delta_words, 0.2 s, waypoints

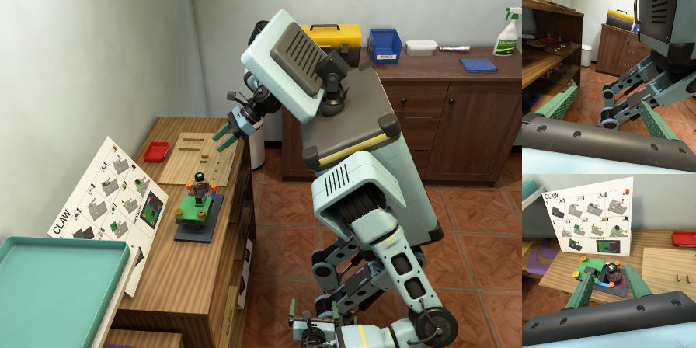R -166 740 1066, -78 59 -24, -28 1 96, 55. L 111 1086 701, 11 27 96, 99 -1 -11, 110. Base. Camera 1839, -3 63 77, 100 4 0

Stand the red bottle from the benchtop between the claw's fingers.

R right 12 up 20 away 4 tipaway 0 L right 0
